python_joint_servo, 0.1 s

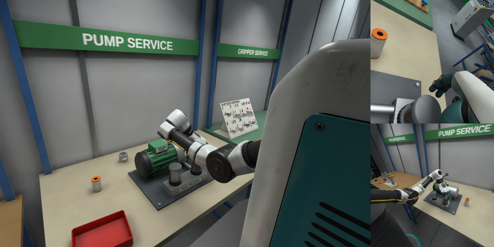R joints 43 1 53 -34 -111 109, 522 -346 143, 0 0 -100, -48 -88 0, 71, tips 15 5 124, 24 92 126, 6 89 125, -10 40 66, -22 39 60. Torso joints 453. Base. Camera 8 216 593, 69 -64 -35, -67 -74 4
arm.servo_j([0.749, 0.024, 0.928, -0.589, -1.941, 1.902])
arm.gripper.move(0.071)
arm.move_thumb(0.015, 0.005, 0.124)
arm.move_index(0.024, 0.092, 0.126)
arm.move_middle(0.006, 0.089, 0.125)
arm.move_ring(-0.010, 0.040, 0.066)
arm.move_little(-0.022, 0.039, 0.060)
torso.move(0.453)
base.move(0.000, 0.000, 0.000)

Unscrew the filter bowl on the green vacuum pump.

arm.servo_j([0.821, 0.034, 0.768, -0.517, -1.958, 2.105])
arm.gripper.move(0.072)
arm.move_thumb(0.015, 0.004, 0.124)
arm.move_index(0.024, 0.090, 0.125)
arm.move_middle(0.006, 0.090, 0.125)
arm.move_little(-0.021, 0.039, 0.059)
